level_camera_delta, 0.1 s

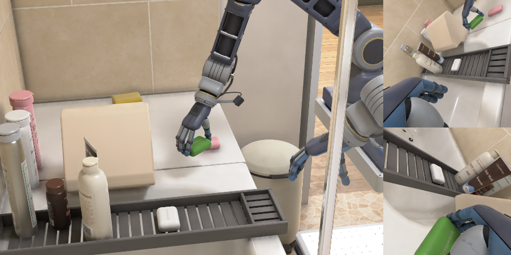R -2 775 1399, 0 100 0, -67 0 -74, 81, tips 12 -9 103, 18 87 105, 3 83 105, -11 83 102. L 244 621 984, 0 100 0, 93 0 -37, 81, tips 13 10 103, 18 -89 104, 3 -89 105, -11 -90 102. Camera 869, -1 46 89, 100 2 0

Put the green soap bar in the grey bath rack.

R505499469500484500485t499521503i500490503m500492500r501495501 L500500500
